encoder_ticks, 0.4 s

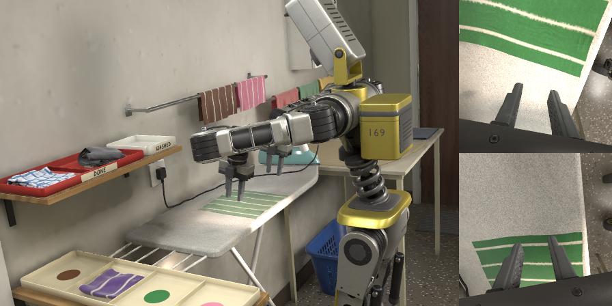R joints 82 50 -94 118 69 -79 -19, 416 -174 966, 20 0 -98, -98 -1 -20, 34. L joints 83 37 -96 115 69 -81 -10, 414 111 963, 20 0 -98, -98 0 -20, 35. Torso joints 484. Base. Camera -519 1482 1513, 55 -80 -24, -84 -54 -10
2980,2611,975,3395,2835,1147,1830,34,2995,2471,954,3355,2836,1127,1938,35,484,0,0,2048

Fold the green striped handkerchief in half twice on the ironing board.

2974,2507,993,3180,2953,1125,1702,38,2983,2381,979,3143,2951,1119,1801,38,484,0,0,2048
